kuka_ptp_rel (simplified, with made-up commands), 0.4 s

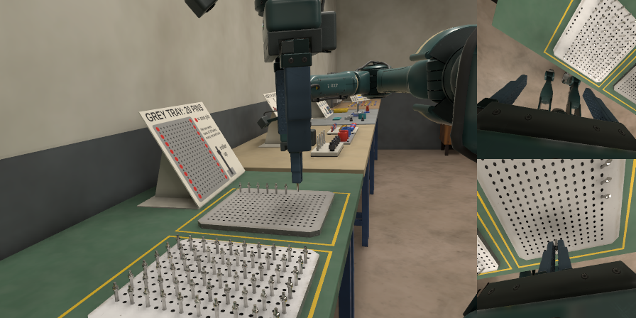R joints 85 84 -86 125 -91 89 -121, 341 -356 93, 0 1 -100, -32 -95 -1, 7. L joints 112 37 -84 106 -68 103 -108, 397 126 268, 0 0 -100, 0 -100 0, 110. Torso joints 380. Base. Camera 436 520 319, 5 -98 -19, -100 -4 -7

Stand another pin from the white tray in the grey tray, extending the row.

R: PTP_REL {A1 -2.76, A2 8.58, A3 0.69, A4 -9.51, A5 0.04, A6 -2.38, A7 -18.04}
R: GRIP(0.3)
